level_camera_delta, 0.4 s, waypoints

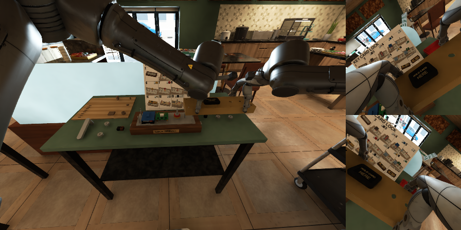R 297 281 450, 1 100 0, -4 0 100, 90, tips 10 -2 134, 26 105 136, 7 104 136, -11 47 61. L 105 281 444, 1 100 1, 4 1 -100, 92, tips 10 3 134, 26 -108 136, 7 -103 136, -11 -47 60. Base. Camera 443, 0 62 79, 100 0 0

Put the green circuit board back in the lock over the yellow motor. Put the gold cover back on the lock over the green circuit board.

R343500524501498501485t497522501i500491502m500488500r500500500 L342502521499499501485t499477501i499508502m500514499r500500500 B500500500
